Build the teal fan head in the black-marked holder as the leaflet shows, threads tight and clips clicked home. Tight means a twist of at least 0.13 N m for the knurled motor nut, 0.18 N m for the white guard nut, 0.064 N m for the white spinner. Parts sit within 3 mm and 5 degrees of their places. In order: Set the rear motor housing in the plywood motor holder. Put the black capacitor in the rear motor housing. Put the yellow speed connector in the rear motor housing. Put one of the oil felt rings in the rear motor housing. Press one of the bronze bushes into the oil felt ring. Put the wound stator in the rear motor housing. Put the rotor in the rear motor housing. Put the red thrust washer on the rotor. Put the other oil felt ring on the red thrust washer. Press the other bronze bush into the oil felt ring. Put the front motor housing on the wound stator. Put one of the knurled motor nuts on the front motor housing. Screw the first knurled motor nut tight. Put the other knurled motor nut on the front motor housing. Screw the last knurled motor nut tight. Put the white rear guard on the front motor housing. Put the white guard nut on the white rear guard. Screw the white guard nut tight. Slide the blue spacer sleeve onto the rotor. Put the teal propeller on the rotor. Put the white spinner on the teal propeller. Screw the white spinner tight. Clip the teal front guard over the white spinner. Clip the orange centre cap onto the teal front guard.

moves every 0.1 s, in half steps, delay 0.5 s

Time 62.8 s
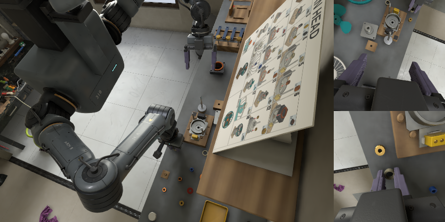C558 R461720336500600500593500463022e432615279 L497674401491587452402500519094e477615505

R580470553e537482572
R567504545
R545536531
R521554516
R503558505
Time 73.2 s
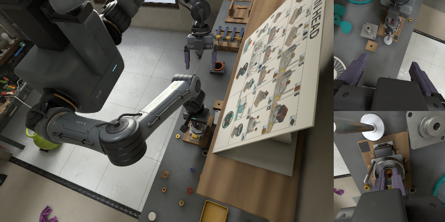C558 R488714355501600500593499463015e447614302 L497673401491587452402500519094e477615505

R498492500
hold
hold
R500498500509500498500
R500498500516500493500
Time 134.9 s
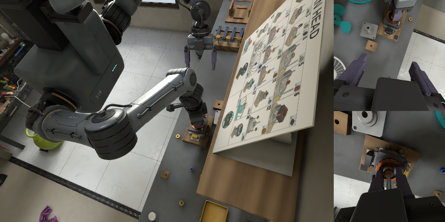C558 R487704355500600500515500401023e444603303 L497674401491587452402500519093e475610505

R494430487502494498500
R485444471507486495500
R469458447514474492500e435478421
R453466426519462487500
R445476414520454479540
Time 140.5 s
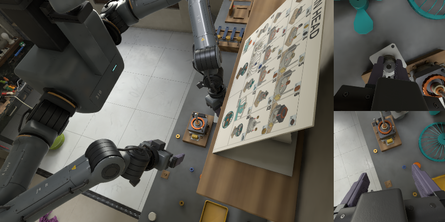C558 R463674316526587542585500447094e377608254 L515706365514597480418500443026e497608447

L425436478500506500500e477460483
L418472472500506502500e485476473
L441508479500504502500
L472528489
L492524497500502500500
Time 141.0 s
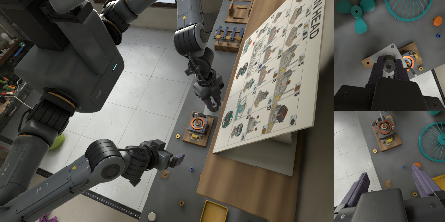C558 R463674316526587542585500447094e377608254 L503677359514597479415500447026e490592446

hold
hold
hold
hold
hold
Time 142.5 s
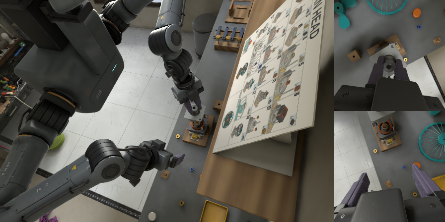C558 R463674316526587542585500447094e377608254 L488676354512597479413500451026e489592440

L502500502500502500500
L502504502
L502510502
L502512500
L500508500
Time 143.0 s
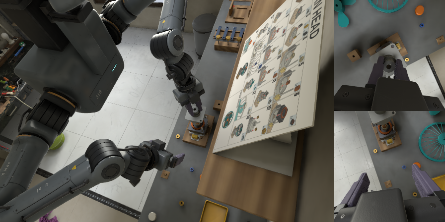C558 R463674316526587542585500447094e377608254 L488679354512597481413501451026e489592439

L500502500
hold
hold
L500514500
L500530500
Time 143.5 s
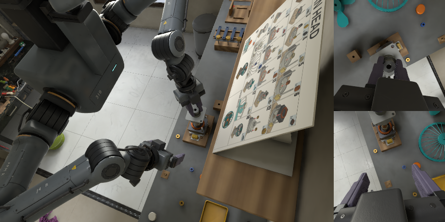C558 R463674316526587542585500447094e377608254 L489681355512597481412501452026e490594439

L500544500
L500550500e509522494
L500544500e507518493
L500528500e505514495
L500514500e503508496
Le502502502
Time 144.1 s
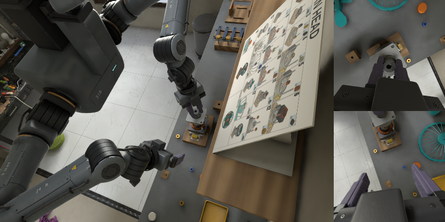C558 R463674316526587542585500447094e377608254 L489686355512597481412501452026e492597438

hold
hold
L502500500500502500500
L502502500
L500508500
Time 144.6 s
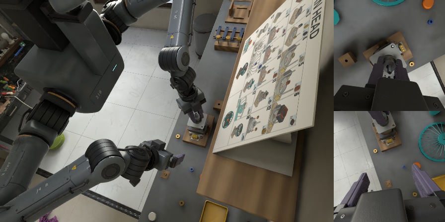C558 R463674316526587542585500447094e377608254 L489695355512597481412501452026e493601436

L500512500
hold
L502508498
L502506498
hold
L502504498
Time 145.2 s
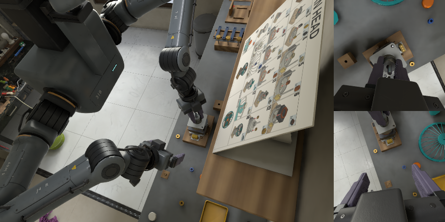C558 R463674316526587542585500447094e377608254 L489696355511597481412501453026e493601437

L502496498
L502486498
hold
L500496498498500500500
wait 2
L500502498508502503500
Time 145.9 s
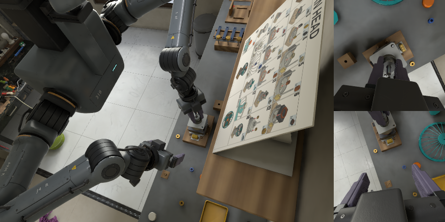C558 R463675316526587542585500447094e377608254 L489695355511598481412501453025e493601437

L500502498515502507500
L500500500511502506500
hold
R500500502
hold
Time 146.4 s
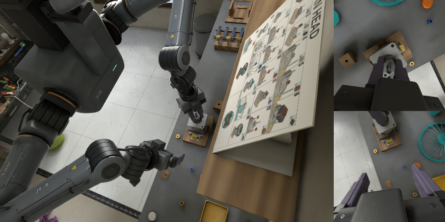C558 R463674316526587542585500447094e377608254 L489694355510598483412501453025e493601435

hold
hold
L500502500500502500500
L500508500
L500510500
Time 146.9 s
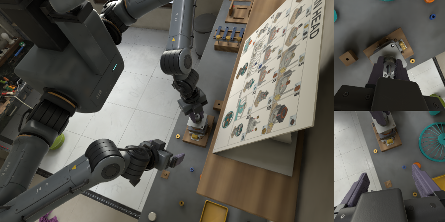C558 R463674316526587542585500447094e377608254 L489694355507599487411501454025e492600433

L500506500
hold
hold
L500510500
L498518500498502500500
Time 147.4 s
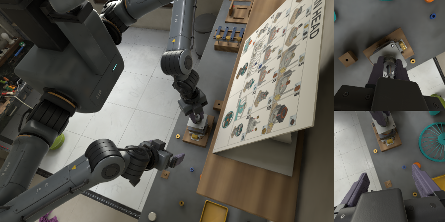C558 R463674316526587542585500447094e377608254 L489696355507599487411501455025e492601433

L498514500
hold
hold
L500504500500500500514
L500504500500500500511
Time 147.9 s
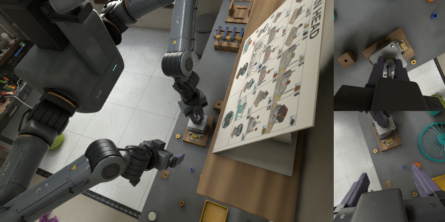C558 R463674316526587542585500447094e377608254 L489698355507599487411500455025e493603433

hold
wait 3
L502488500e495486503
L502466502e491474506
L502444502e488466512
L500426502
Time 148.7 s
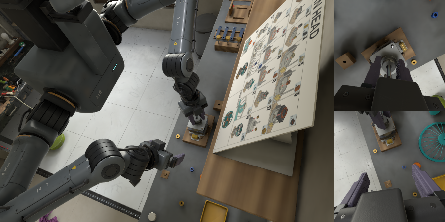C558 R463674316526587542585500447094e377608254 L489699355507599487410500456036e493603433

L501424508
L502438521498504502500
L508452546494512501500
L516458576489522502500e497488613
L522468600485532503540e493504645
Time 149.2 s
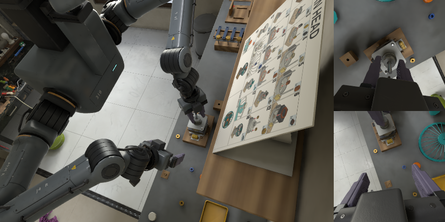C558 R463674316526587542585500447094e377608254 L489690355507599486410500456036e491596435

L524480610482538501540e486526662
L522494612478544498540e473548668
L518506609472550497540e458570669
L515508596471550495540e448572647
L510504575473540493532e447562608
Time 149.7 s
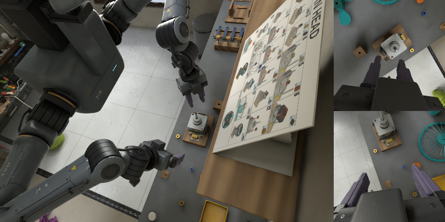C558 R463674316526587542585500447094e377608254 L492674368504598479406497467036e489592461

L508500546483526495500
L505500519492512499500
hold
hold
hold
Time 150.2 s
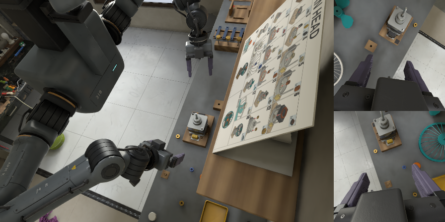C558 R463674316527587542585500447094e377608254 L497674397493590456401498511076e477609502

hold
hold
R502522478490488500460
R503546454480474498460
R506566436470462498460
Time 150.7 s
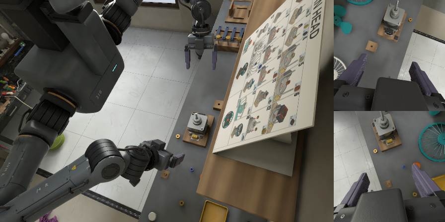C558 R463674316526587542585500447094e377608254 L498674401490587452402500520094e475611505

R508580422464452499500e548502505
R508584414463448501500e552510506
R506584414463448503460e555516508
R508584414464446508462e561514511
R509580416468448510500e561522511
R509564430474458509500e551522511
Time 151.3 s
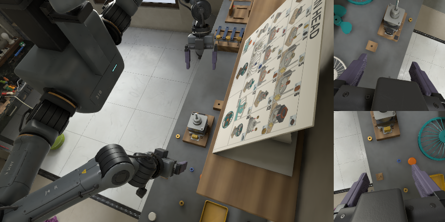C558 R464686305519593531595491469092e385608255 L498674401490587452402500520094e475611505

R503546452482470507500e535512511
R501524474489484504500
hold
hold
hold
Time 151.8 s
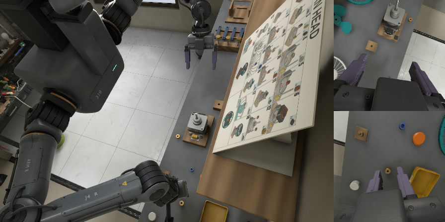C558 R467708281503600506598496521032e400613257 L498674401490587452402500520094e476611505

R498524500
R496548497
R496554499e503540492
R498544502e499538492
R498524500
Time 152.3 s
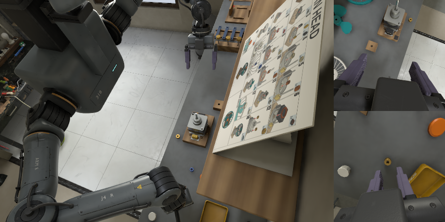C558 R467713276500600500595500532032e402613258 L498674401490587452402500520094e475611505

R500506500
hold
R500500500500500500468
hold
hold
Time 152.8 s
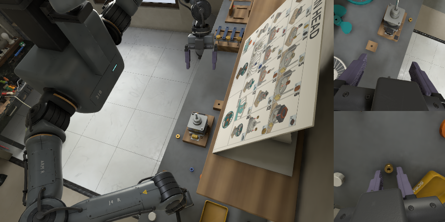C558 R466724276500600500595500531032e404621257 L498674401490587452402500520094e475611505

hold
hold
hold
hold
hold
R501478504
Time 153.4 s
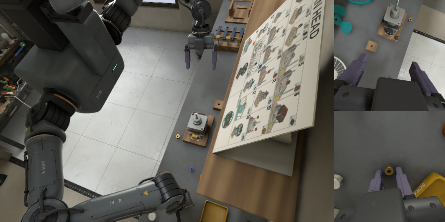C558 R466724276500600500595500531017e404621257 L498674401490587452402500520094e475611505

R506456513500498500500
R519444538500494500500
R534442569500488500500
R542458593500480500500e557470535
R542474603502472500500e567474545
R539474605502462500500
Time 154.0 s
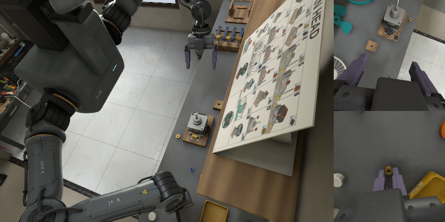C558 R467719278500600500595500532017e403619257 L498674401490587452402500520094e475611505

R540466603500452500500
R543458599500448500500
R541454597500446500500
R539452597500446500500e550462570
R539456599502446500500e547462576
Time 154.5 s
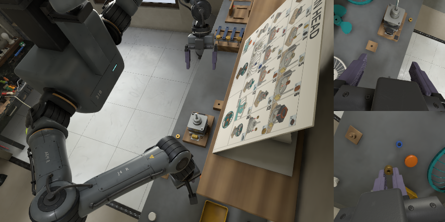C558 R477708302500600500585500553017e418612268 L498674401490587452402500520094e476611505

R541460599502446500500
R538468592500450500500
R528484566500464498500
R515504537500480498500
R505526515500490500500
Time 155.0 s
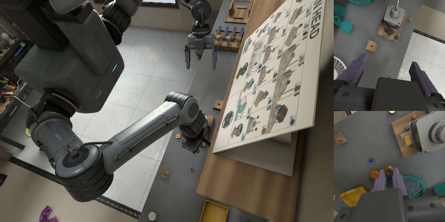C558 R488696330500600500547500588017e434602287 L498674401490587452402500520094e476611505

R501538504
R500526500
hold
hold
hold
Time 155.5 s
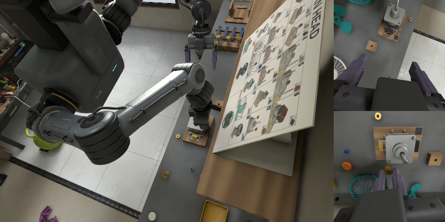C558 R495694346500600500518500598017e441601300 L498674401490587452402500520094e476611505

R498506500
R496510501
R496508501
hold
hold
R502500498
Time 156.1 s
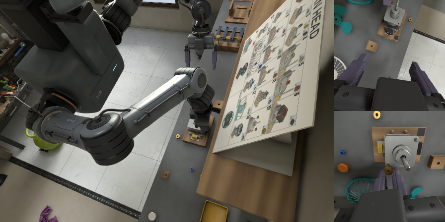C558 R495697346500600500518500598017e442603300 L498674401490587452402500520094e475611505

R502502498
R500508498
R500514498
R500510500
hold
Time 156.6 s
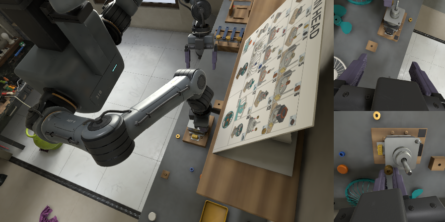C558 R494699346500600500519500598017e442604300 L498674401490587452402500520094e475611505

hold
R496504497500542500500
R495504495500584500500
R495504495500596500500e498508489
R493504495500598500500e495496493
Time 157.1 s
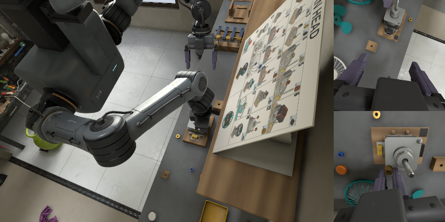C558 R495701346500600500518500598017e443605300 L498674401490587452402500520094e475611505

R492504497500598500500e496502491
R492504499500598500500e497502493
R490504500500600500500e497502493
R489504502500598500500e497498495
R491504504500598500500e499502496
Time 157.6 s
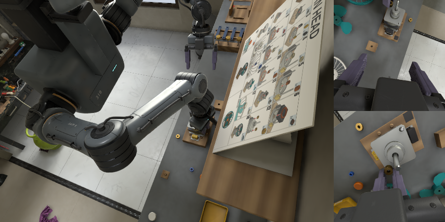C558 R494701344500600500577500564017e442607297 L498674401490587452402500520094e476611505

R491504506500598500500e500502498
R493504507500598500500e500500500
R495504507502592500514e500506498
R497504506502556500508e501510496
R499504504500520500500
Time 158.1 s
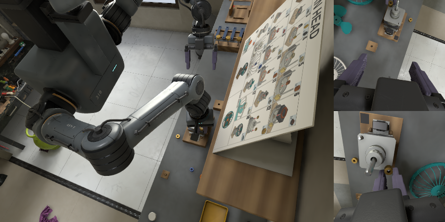C558 R491701344500600499597499475017e441607295 L498674401490587452402500520094e476611505

hold
hold
hold
R500500500500492500500
R505500497500452500500
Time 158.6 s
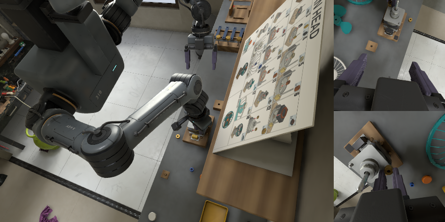C558 R490701345500600499564499423022e441608295 L498674401490587452402500520094e475611505

R507500495500410500500
R509500498500392500500e497474514
R511498498500390500500e497470518
R511498498500390500500e498472520
R508500501500388500500e498474520
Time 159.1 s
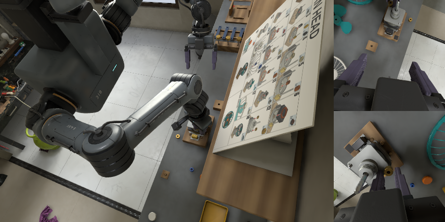C558 R490701345500600499575500434025e441607295 L498674401490587452402500520094e475611505

R508502503500390500500e498474522
R507502505500390500500e500474524
R507498507500388500500e497472526
R504498509500390500500e497472528
R502500509500390500500
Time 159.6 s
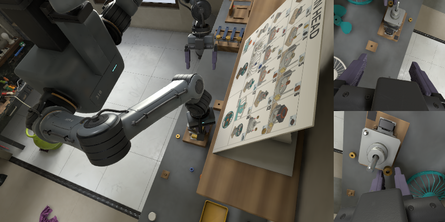C558 R493701344500600500594500533025e441600300 L498674401490587452402500520094e475611505

R501500508502396500485e500490512
R501500504502438500500e500502500
R500500500500480500500
hold
hold
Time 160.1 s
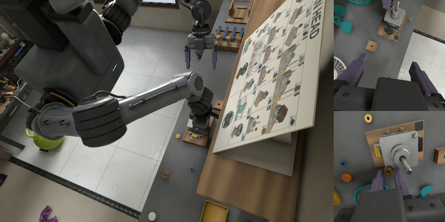C558 R494701346500600500516500599025e441593308 L498674401490587452402500520094e476611505

R500500500
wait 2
R500500500500508500500
R499500496500548500500
R497500493500590500500
R498500491500608500500
R497500493500610500500e502524476
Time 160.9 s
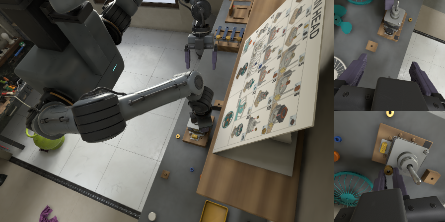C558 R495701347500600501488499599018e441593309 L498674401490587452402500520094e475611505

R495500495500610500500
R495500495500610500500
R492500497500610500500
R492500499500612500500e499522482
R492500501500612500500e501520486
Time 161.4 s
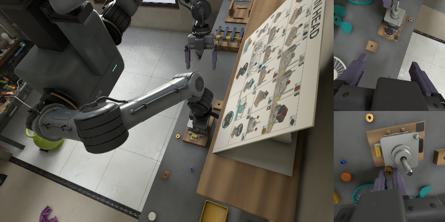C558 R494701345500600500553500585017e441599302 L498674401490587452402500520094e475611505

R491500502500610500500e501524484
R493500505500610500500e499508494
R493500507502604500515e500504498
R497500506502564500508e500504498
R500500502500520500500
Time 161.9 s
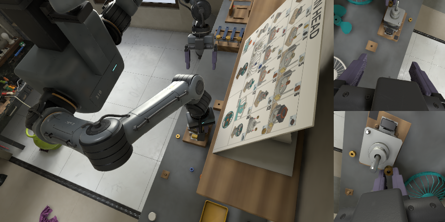C558 R492701344500600500600500493017e441606296 L497674401490587452402500520094e475611505

R502500502500502500500
hold
R500500500
R498500500500492500500
R503500496500452500500
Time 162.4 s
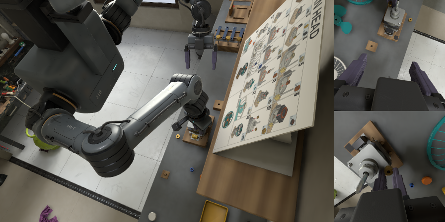C558 R490701345500600500564500423017e441607295 L498674401490587452402500520094e475611505

R507500495500410500500
R509500496500392500500e497474514
R511500496500390500500e497470518
R509500498500390500500e498472520
R508500501500390500500e498474520
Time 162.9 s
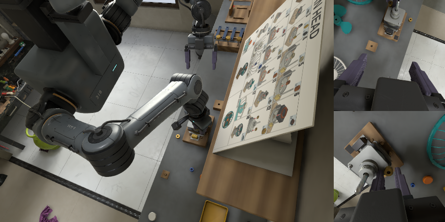C558 R490701345500600500569500428025e441607295 L498674401490587452402500520094e475611505

R509500504500390500500e500474524
R509500508500390500500e499474528
R506498509500388500500e497472528
R504500509500388500500e497472528
R502500509500390500500e498480522
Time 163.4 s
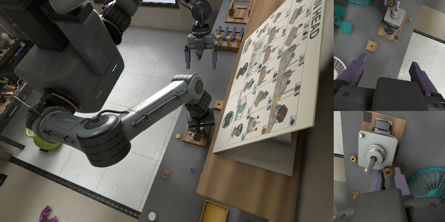C558 R492701344500600500597500523025e441599301 L498674401490587452402500520094e475611505

R501500508502398500500e500492510
R501500506502438500500e499498504
R502500500500480500500
hold
hold
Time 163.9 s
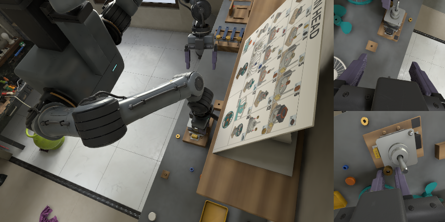C558 R494701346500600500526500597025e441593308 L498674401490587452402500520094e475611505

R500500500500500498485
hold
hold
hold
R500500500
